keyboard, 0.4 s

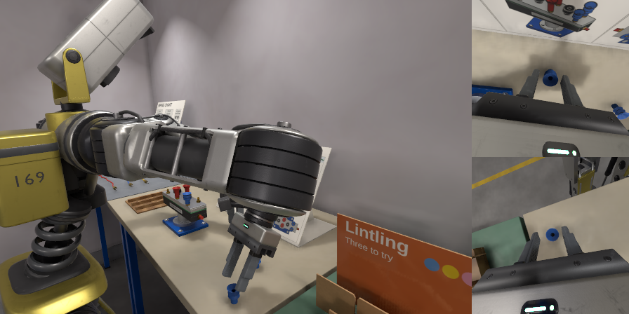R -19 349 487, -43 86 -26, -51 0 86, 44. L -18 375 805, 0 100 0, 51 0 -86, 44. Base. Camera 405, -1 20 98, 100 5 0

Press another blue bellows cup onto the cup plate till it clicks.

L> x28
